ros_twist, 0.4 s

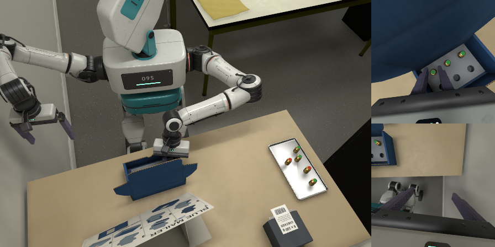R 353 -366 205, 0 0 -100, 0 -100 0, 128. L 500 45 47, 41 -9 -91, -23 -97 0, 32. Base. Camera 913 22 1057, -54 10 -84, 15 99 2

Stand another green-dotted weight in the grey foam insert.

right_twist: {linear: {x: 0.000, y: 0.000, z: 0.000}, angular: {x: 0.00, y: 0.00, z: 0.00}}
right_gripper: {position: 0.128}
left_twist: {linear: {x: 0.000, y: 0.000, z: 0.034}, angular: {x: -0.01, y: 0.00, z: 0.00}}
left_gripper: {position: 0.031}
cmd_vel: {linear: {x: 0.000, y: 0.000}, angular: {z: 0.000}}
